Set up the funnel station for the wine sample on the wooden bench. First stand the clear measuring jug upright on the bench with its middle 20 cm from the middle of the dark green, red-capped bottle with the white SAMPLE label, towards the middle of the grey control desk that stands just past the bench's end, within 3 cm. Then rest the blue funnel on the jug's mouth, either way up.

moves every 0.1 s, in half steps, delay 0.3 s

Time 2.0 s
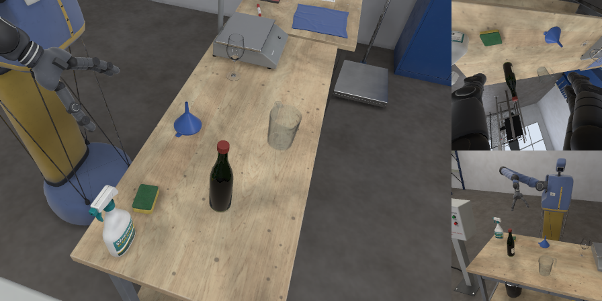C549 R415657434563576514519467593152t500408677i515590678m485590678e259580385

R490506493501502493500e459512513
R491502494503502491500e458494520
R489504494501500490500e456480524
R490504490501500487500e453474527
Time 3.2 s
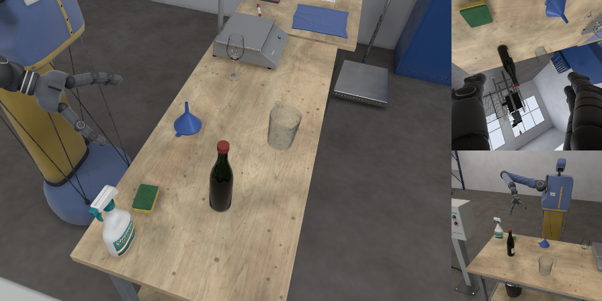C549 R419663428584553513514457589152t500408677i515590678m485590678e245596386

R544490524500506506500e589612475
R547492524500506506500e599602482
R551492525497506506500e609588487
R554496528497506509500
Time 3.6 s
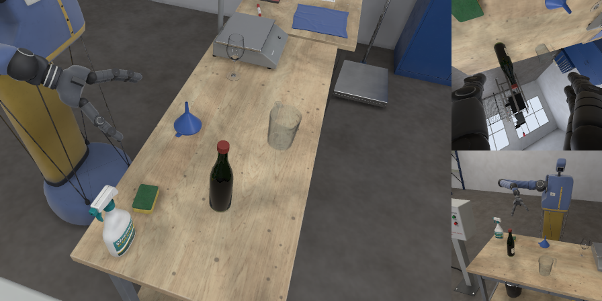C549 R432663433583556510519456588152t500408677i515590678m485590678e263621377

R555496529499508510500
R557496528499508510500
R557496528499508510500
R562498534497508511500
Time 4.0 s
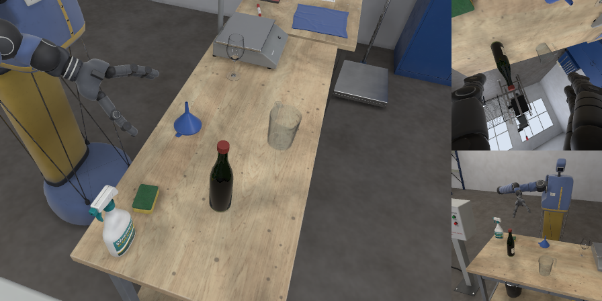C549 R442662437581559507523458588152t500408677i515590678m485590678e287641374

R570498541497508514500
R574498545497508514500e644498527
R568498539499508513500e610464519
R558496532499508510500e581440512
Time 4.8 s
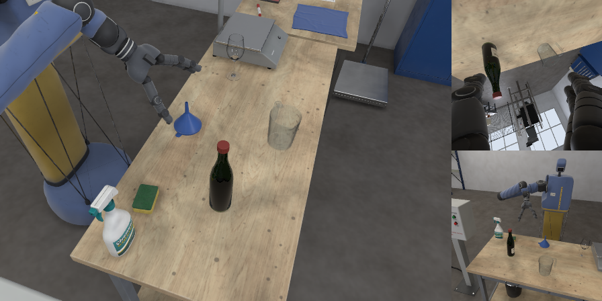C549 R470663450570571498539464585152t500408677i515590678m485590678e341645380

R575504538499508516500
R588504545499508518500
R605506553499510518500e616406570
R613508556497512520500e622398587
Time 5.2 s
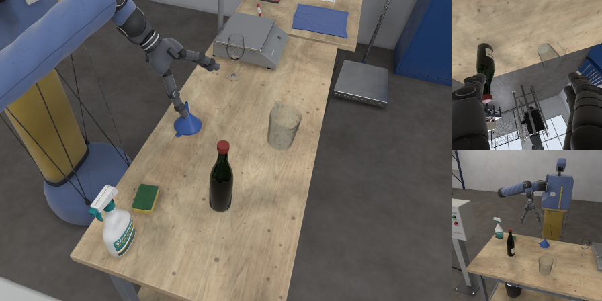C549 R483664456564577495545468583152t500408677i515590678m485590678e358630385

R612510557499512521500e618400600
R605516556499512521500e608396607
R602522550497512520500e601402617
R598526546499510518500e600442621
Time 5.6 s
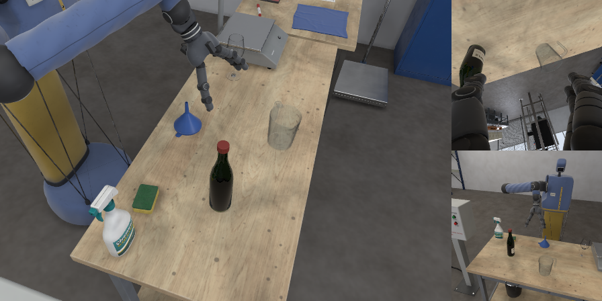C549 R505667466551586490556476580152t500408677i515590678m485590678e382612400

R595530546499510516500e597488621
R591532545499510516500
R584536543499508516500
R579540542499508513500
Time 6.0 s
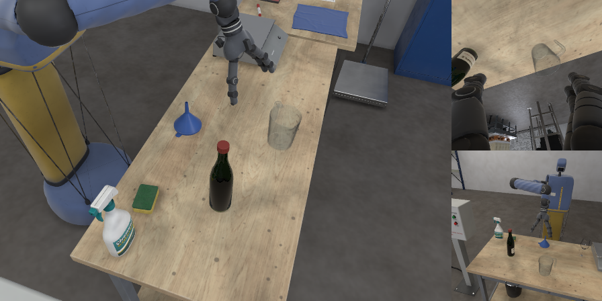C549 R526672476536592486565486575152t500408677i515590678m485590678e404593424

R571544539497508511500
R564546538497508509500
R558546535499508507500
R544542527497506506500e545536628
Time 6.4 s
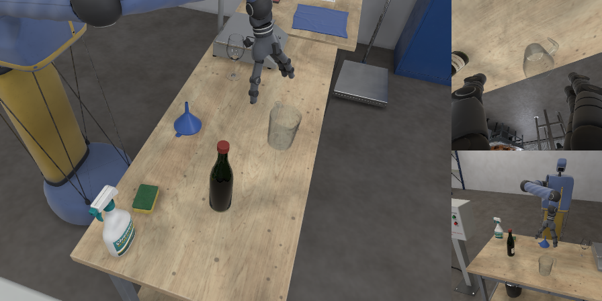C549 R544680483524596483571495570152t500408677i515590678m485590678e422595451

R531532520499504504500e532526610
R514516511e517518565
hold
R494502500
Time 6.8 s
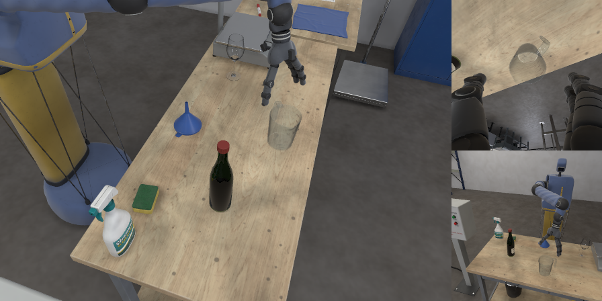C549 R554689489518597481574499567152t500408677i515590678m485590678e434601478

hold
hold
R497498506
R499508504
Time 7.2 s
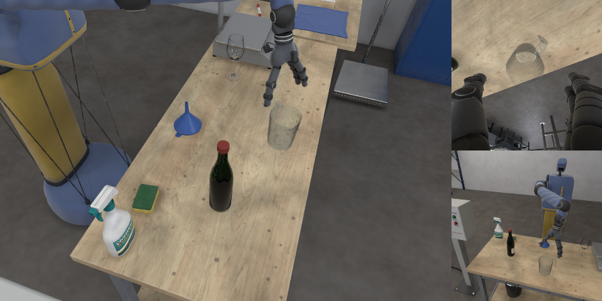C549 R556691489517597481575500566152t500408677i515590678m485590678e435602484

R501526499e507520527
R506556491e510528532
R511582486e513550538
R513596482499500499500t500505500i500495500m500495500e514572540
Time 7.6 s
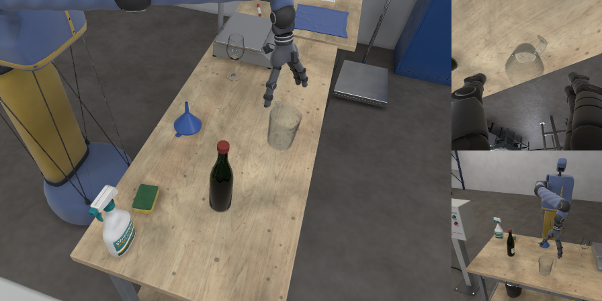C549 R557691490517597481575500566152t500408677i515590678m485590678e435602484

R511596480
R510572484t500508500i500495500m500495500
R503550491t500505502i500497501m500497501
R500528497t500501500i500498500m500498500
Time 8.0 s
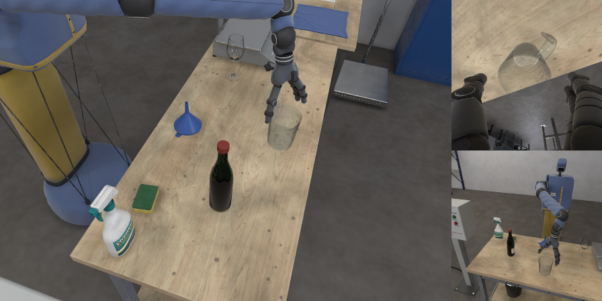C549 R560710486516597481575500566152t500411677i515587678m485587678e437610489

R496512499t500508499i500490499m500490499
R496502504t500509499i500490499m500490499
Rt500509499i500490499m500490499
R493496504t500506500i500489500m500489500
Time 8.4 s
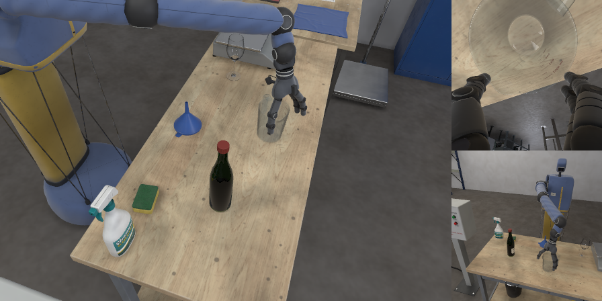C549 R562720483517597481575500566144t500416678i515583679m485583679e438620493

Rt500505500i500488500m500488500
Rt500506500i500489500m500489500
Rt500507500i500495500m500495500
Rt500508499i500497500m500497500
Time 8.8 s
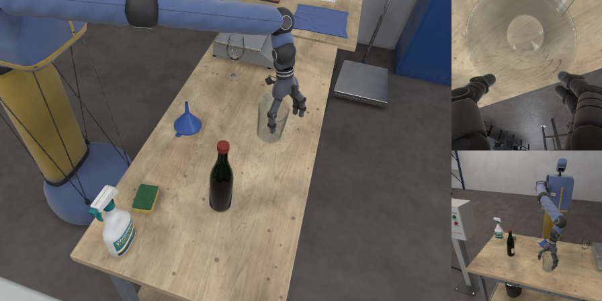C549 R562720484517597481575500566121t500427677i515570678m485570678e438620493

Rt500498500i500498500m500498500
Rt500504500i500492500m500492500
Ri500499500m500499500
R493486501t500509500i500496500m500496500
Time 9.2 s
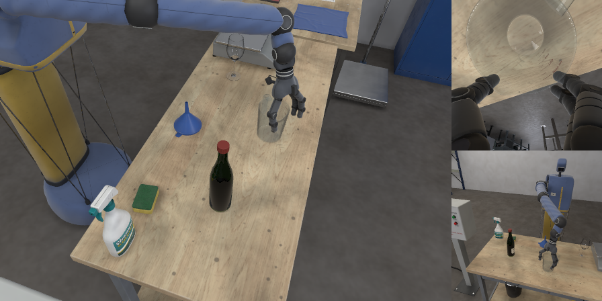C549 R562720484517597480575500566102t500436677i515561678m485561678e438620493

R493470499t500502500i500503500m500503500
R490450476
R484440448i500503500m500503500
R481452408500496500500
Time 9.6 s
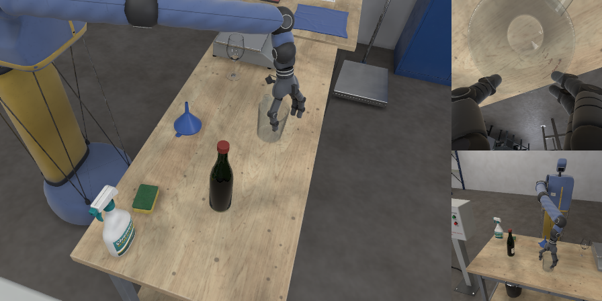C549 R562719484517597480575500566096t500439677i515557678m485557678e438620493

R482478384500494500500
R482498370501492501500
R481502374501490501500e490514456
R479498376500488500500
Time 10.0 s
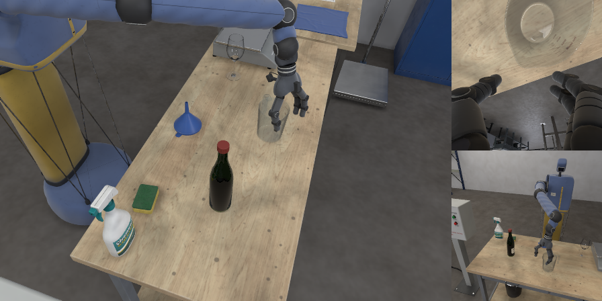C549 R560709470518596480574500568098t500439677i515559678m485559678e436612484

R477496376499486499500
R478496374499486499500
R478498371499486499500
R478500374500486500500e507552510
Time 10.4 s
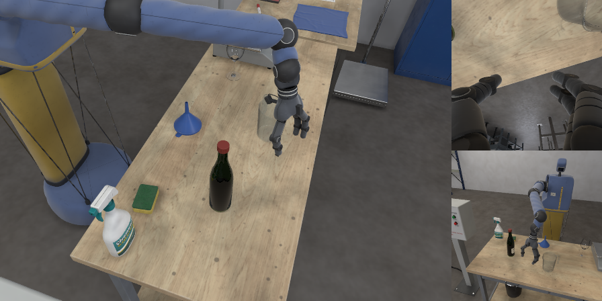C549 R558709443519597483568500573098t500439677i515559678m485559678e433612470

R475500374500484500500
R470494377499484499500
R458492377496484499500
R443494379497484500500
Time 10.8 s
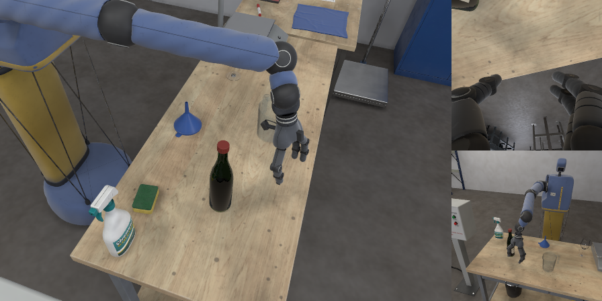C549 R554710415520597485560500580098t500439677i515559678m485559678e430616462

R434496387499484499500
R424494397499486499500
R419494411500488497500e443490401
R415496433500490500500e439498406
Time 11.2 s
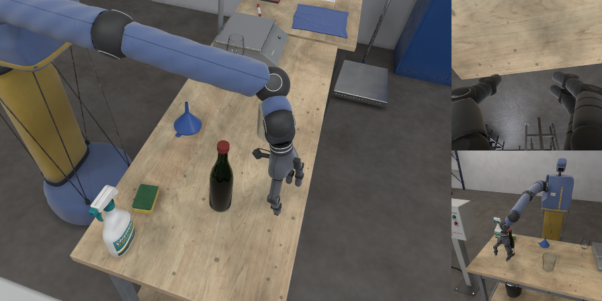C549 R547709389522597487550501587098t500439677i515559678m485559678e427619454

R418500455500492500500e429496407
R422500471500492500500
R422496476501492501500
R414500485501492501500
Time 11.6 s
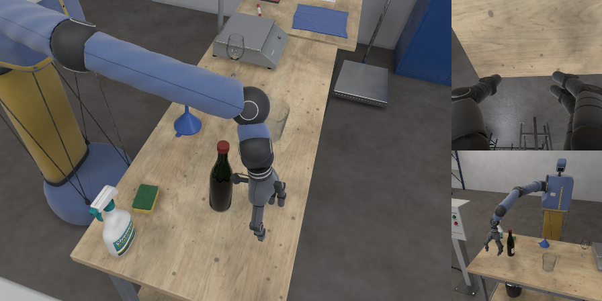C549 R532709371524596488542501591098t500439677i515559678m485559678e413613430

R408496491501492501500
R394498491501492501500
R384496492503492500500
R377498494503492500500e385492429
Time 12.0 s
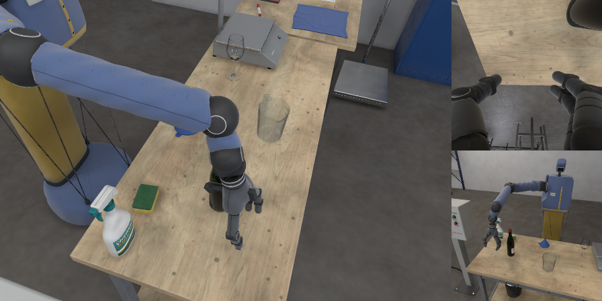C549 R515709366525596489537501593098t500439677i515559678m485559678e392607409

R378504495e391496440
R400512499
R434526499
R469528500
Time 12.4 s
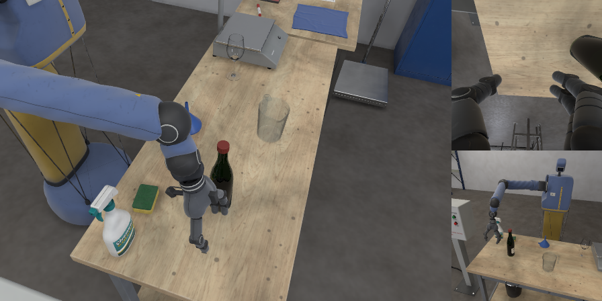C549 R491709364526596491532501595098t500439677i515559678m485559678e366604391

hold
hold
hold
R494496503
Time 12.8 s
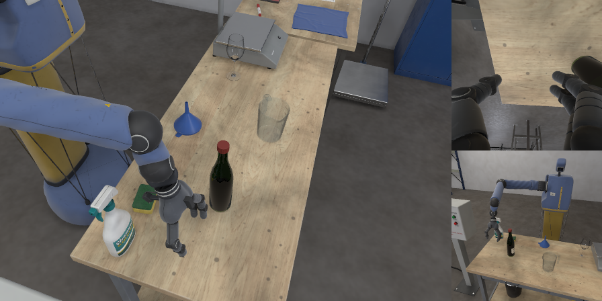C549 R480714363525596491532500595098t500439677i515559678m485559678e352605384

R493490507
R492478517501504501500
R490458535501508501500
R485434558501512504500
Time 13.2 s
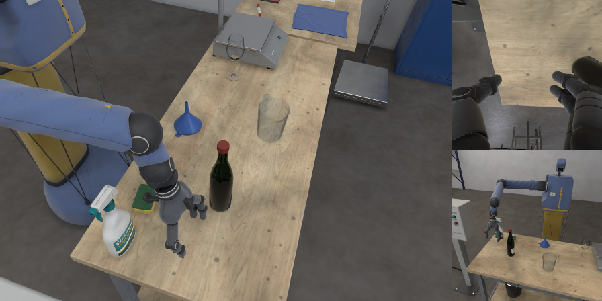C549 R479714363525596492532500595098t500439677i515559678m485559678e352606384

R479416578503518506500e501462507
R475406588506524506500e504456510
R477408592507526507500
R481418599509530511500
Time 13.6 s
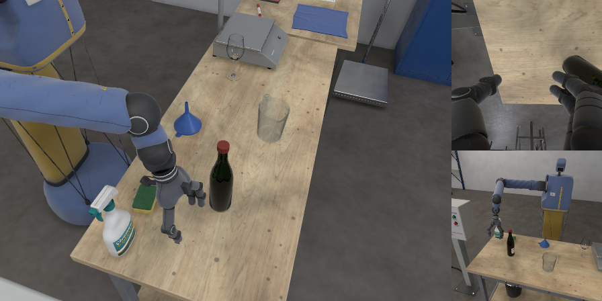C549 R477705372523597491538500593098t500439677i515559678m485559678e350602383

R485430609509532511500e538454527
R494444620509532511500e545424539
R502456626509532511500e555404555
R516476626509534511500e574428559
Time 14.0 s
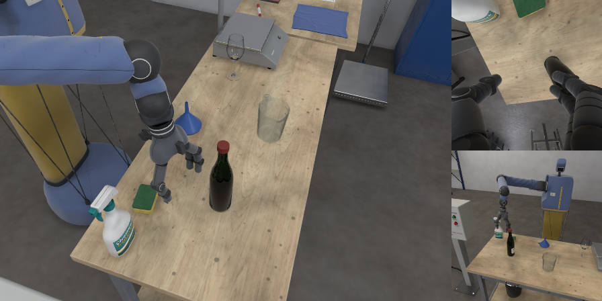C549 R472689388518598491553498585098t500439677i515559678m485559678e350593385

R532498621509534511500e585452565
R550512620510532510500e598474569
R563514613509530508500e601496569
R571510607507526507500e602512567
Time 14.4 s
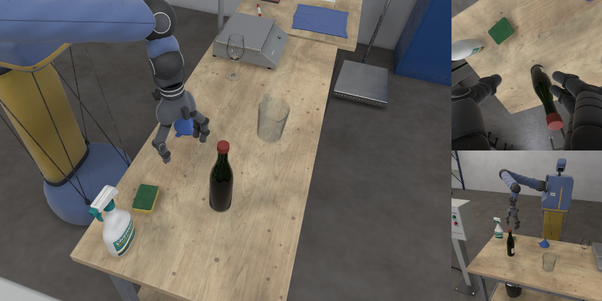C549 R474681416509599494574498567098t500439677i515559678m485559678e360577395

R578506603506522506500t500496500i500505500m500505500e601518572
R584504603506520506500e604520580
R590504600504514501500t500495500i500506500m500506500e601524588
R597502596503506500500t500493500i500507500m500507500e597522596
